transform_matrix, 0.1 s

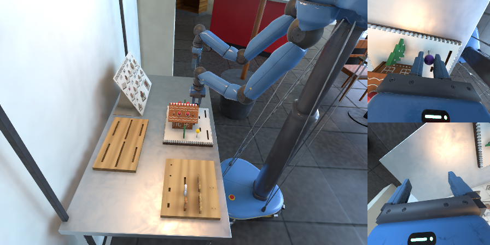R 584 -255 239, 0 0 -100, 0 100 0, 94. L 486 1 84, 0 0 -100, -95 -32 0, 28. Base. Camera 243 1095 872, 21 -73 -65, -94 -33 7
right matrix: -1.000 0.000 0.003 0.584 0.000 1.000 0.000 -0.255 -0.003 0.000 -1.000 0.239; gripper: 0.094
left matrix: 0.325 -0.946 -0.002 0.486 -0.946 -0.325 0.001 0.001 -0.002 0.001 -1.000 0.084; gripper: 0.028
base: 0.000 0.000 0.000

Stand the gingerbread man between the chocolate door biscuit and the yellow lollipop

left matrix: 0.325 -0.946 0.000 0.486 -0.946 -0.325 0.010 0.001 -0.009 -0.003 -1.000 0.099; gripper: 0.036
